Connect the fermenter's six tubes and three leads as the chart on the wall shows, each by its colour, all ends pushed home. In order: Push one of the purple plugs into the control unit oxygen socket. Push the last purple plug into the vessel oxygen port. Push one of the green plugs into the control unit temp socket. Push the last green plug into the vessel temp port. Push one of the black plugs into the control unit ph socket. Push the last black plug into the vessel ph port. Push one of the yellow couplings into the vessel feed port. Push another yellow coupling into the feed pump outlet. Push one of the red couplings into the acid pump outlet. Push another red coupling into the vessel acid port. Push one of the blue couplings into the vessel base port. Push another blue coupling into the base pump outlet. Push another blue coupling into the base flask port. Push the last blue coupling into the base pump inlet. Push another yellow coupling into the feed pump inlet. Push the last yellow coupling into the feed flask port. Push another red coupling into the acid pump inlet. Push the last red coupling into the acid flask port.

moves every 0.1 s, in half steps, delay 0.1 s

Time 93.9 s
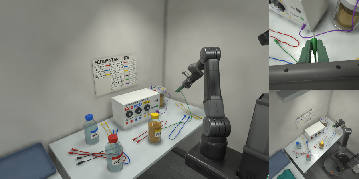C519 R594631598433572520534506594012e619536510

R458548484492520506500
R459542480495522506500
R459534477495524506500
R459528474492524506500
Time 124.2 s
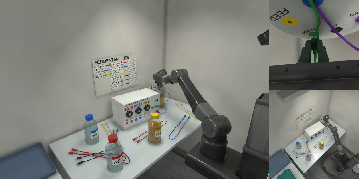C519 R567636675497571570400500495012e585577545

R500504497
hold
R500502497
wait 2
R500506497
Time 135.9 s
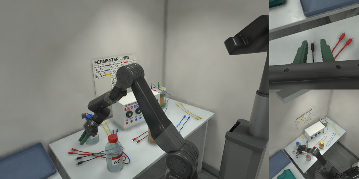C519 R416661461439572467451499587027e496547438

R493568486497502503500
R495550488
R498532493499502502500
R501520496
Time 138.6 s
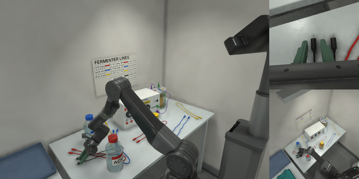C519 R413689457439571465451500587027e482565447

R497506497
R500504497
hold
hold
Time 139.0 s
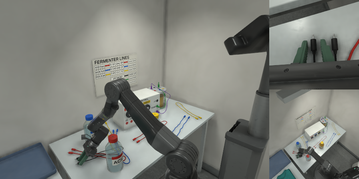C519 R412690457439571465451500587027e481566447

R503498500
hold
hold
hold
R501500498
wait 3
R503498500500500500473
hold
R501498498
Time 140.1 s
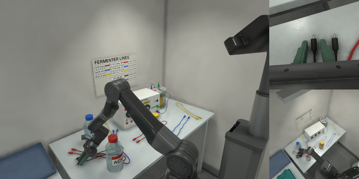C519 R412690457439571465451500587027e481566447

hold
hold
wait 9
R501496498
R497492497
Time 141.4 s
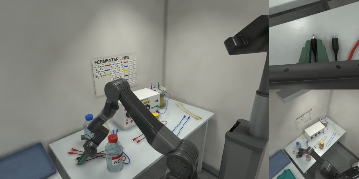C519 R412690456439571465451500587012e481565446

R494488495
R492482493
R488472489
R481464486
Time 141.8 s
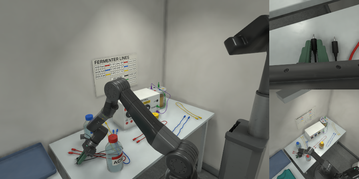C519 R410687455439571465451500587012e482563444

R476460482
R472458478
R470454474
R468454472
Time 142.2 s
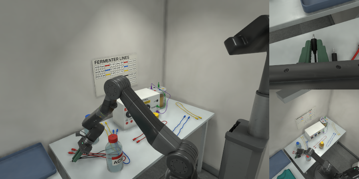C519 R404679451439571465451500587012e483558438

R465450470499502502500
R465450467
R467448468
R465450470
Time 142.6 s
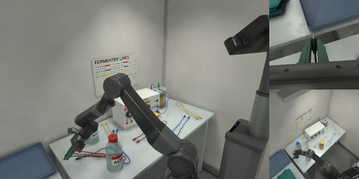C519 R396668444438571465452501587012e484554430

R464450471
R465450470
R466450472502502501500
R466450475
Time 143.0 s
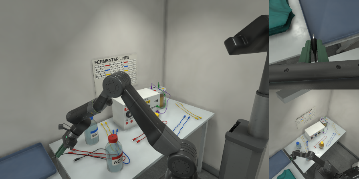C519 R388657438438571465452500588012e484551424

R469450475
R471450475500502500500
R476448473
R483446474500504500500
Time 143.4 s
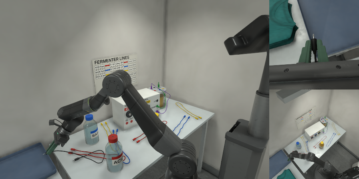C519 R381647432438571467453500588012e486548418

R489444477500508500500
R492440479500508500500
R495438482500508500500
R496436486500510500500
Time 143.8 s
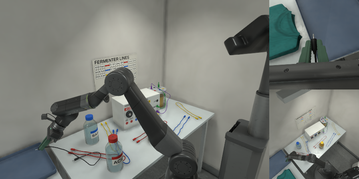C519 R378634427436571470458500591012e490543413

R498434485501510498500
R499432486501510498500
R498432485500510500500
R496432483500510500500
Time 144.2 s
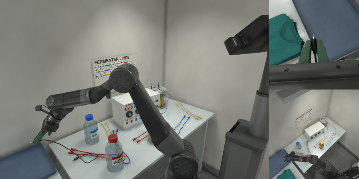C519 R377620424435572475465500594012e496539408

R498432485501510498500
R500434484501510498500
R505436488500510500500
R508436491500512500500
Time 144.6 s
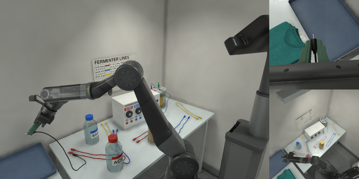C519 R376605420434573481472500596012e501535405

R514438499500512500500
R522438506500512500500
R526438510500514500500
R530440511500514497500
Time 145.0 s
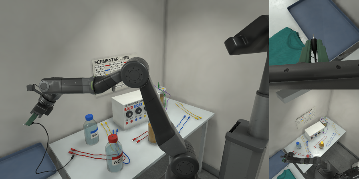C519 R379592421432573487482500598012e508532403

R532440509500514497500
R533438508500514500500
R532438509500514500500
R530438511500516500500
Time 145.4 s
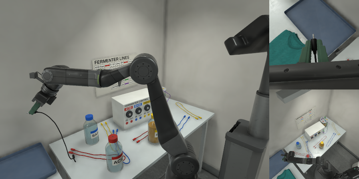C519 R385579423432573495493500600012e515528401

R533440511501516498500
R536440510501514498500
R533438511500514500500
R531434514500514500500
